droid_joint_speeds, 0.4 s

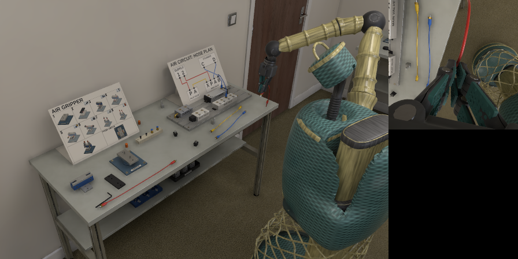R joints 151 36 44 121 -46 -61 129, 585 -103 1063, 4 15 -99, -95 -29 -8, 5. Torso joints 527. Base. Camera -735 1149 2029, 70 -43 -57, -52 -85 0

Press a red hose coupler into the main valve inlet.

[-0.16, -0.13, 0.10, -0.53, -0.25, -0.28, -0.82, 1.00, -0.001, 0.000, 0.000, 0.000]
